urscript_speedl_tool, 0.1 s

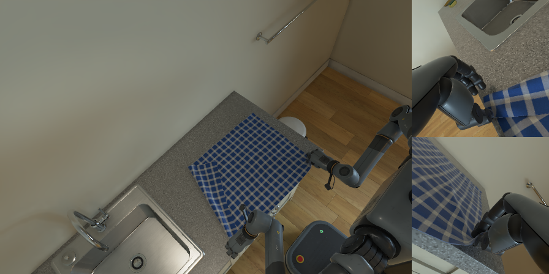R 374 1330 612, -16 91 38, -61 -39 69, 0, tips 14 39 124, 24 49 125, 6 51 126, -13 48 121. L -8 1324 227, 0 100 1, 78 -1 63, 36, tips 17 -20 123, 26 -73 125, 6 -73 124, -15 -73 121. Camera 2276, -9 86 50, 99 11 0

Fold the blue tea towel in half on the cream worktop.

speedl(in_tool([-0.004, 0.103, -0.121, 0.57, -0.08, -0.20]), a=5) # right
rq_move(255) # right
set_thumb([0.000, 0.000, 0.000]) # right
set_index([0.000, 0.000, 0.000]) # right
set_middle([0.000, 0.000, 0.000]) # right
set_ring([0.000, 0.000, 0.000]) # right
speedl(in_tool([0.002, -0.016, -0.072, 0.01, 0.03, 0.47]), a=5) # left
rq_move(158) # left
set_thumb([0.000, 0.000, 0.000]) # left
set_index([0.000, 0.000, 0.000]) # left
set_middle([0.000, 0.000, 0.000]) # left
set_ring([0.000, 0.000, 0.000]) # left
